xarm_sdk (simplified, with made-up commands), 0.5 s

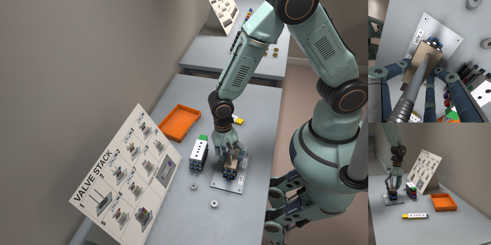R 309 162 78, -12 0 -99, 99 -1 -12, 25, tips 0 -49 145, 4 5 147, -5 4 147. Base. Camera 208 827 887, 27 -68 -68, -95 -31 -6
arm.set_servo_cartesian([309.2, 162.3, 77.8, -173.2, 0.1, 89.6])
arm.set_gripper_position(151)
arm.move_thumb(0.0, -49.1, 145.4)
arm.move_index(4.4, 4.5, 147.1)
arm.move_middle(-4.5, 4.5, 147.1)
base.move(0.0, 0.0, 0.0)

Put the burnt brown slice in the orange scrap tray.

arm.set_servo_cartesian([309.4, 162.3, 146.0, -173.2, 0.0, 89.6])
arm.set_gripper_position(287)
arm.move_thumb(0.0, -2.6, 128.1)
arm.move_index(-40.2, -23.1, 87.8)
arm.move_middle(40.1, -23.1, 87.8)
